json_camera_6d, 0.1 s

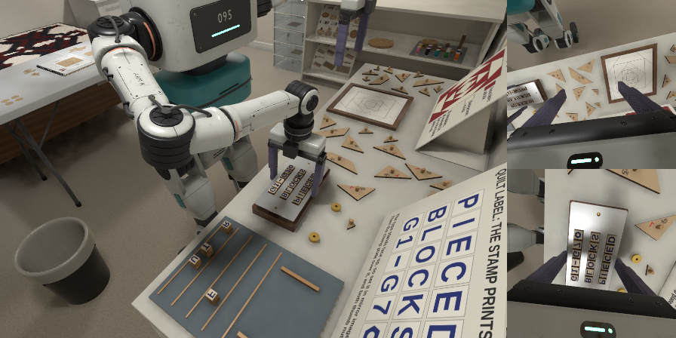R 111 38 787, 4 74 67, 84 34 -42, 114. L 299 -359 896, 4 74 67, 63 -54 56, 128. Base. Camera 1387, -4 -74 -67
{"right": {"position": [0.111, 0.038, 0.787], "rotation": [0.542, -0.582, 0.607, 0.840, 0.342, -0.422], "gripper": 0.114}, "left": {"position": [0.299, -0.359, 0.896], "rotation": [-0.774, -0.403, 0.488, 0.632, -0.540, 0.556], "gripper": 0.128}, "base": [0.000, 0.000, 0.000]}

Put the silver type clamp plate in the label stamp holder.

{"right": {"position": [0.112, 0.039, 0.788], "rotation": [0.542, -0.582, 0.606, 0.840, 0.342, -0.422], "gripper": 0.104}, "left": {"position": [0.299, -0.359, 0.896], "rotation": [-0.774, -0.403, 0.488, 0.632, -0.540, 0.556], "gripper": 0.128}, "base": [0.000, 0.000, 0.000]}
